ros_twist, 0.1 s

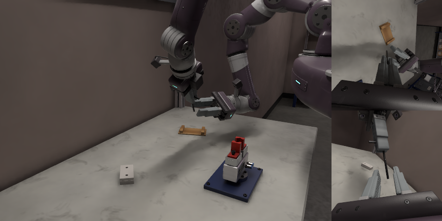R 413 -115 136, 68 73 5, 61 -60 51, 32. L 424 -60 185, -1 -66 -75, -41 -69 60, 4. Base. Camera 238 702 378, 32 -90 -29, -94 -33 0

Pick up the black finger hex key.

right_twist: {linear: {x: 0.000, y: 0.000, z: 0.000}, angular: {x: 0.00, y: 0.00, z: 0.00}}
right_gripper: {position: 0.032}
left_twist: {linear: {x: -0.019, y: 0.100, z: 0.121}, angular: {x: 0.19, y: -0.03, z: -0.03}}
left_gripper: {position: 0.000}
cmd_vel: {linear: {x: 0.000, y: 0.000}, angular: {z: 0.00}}
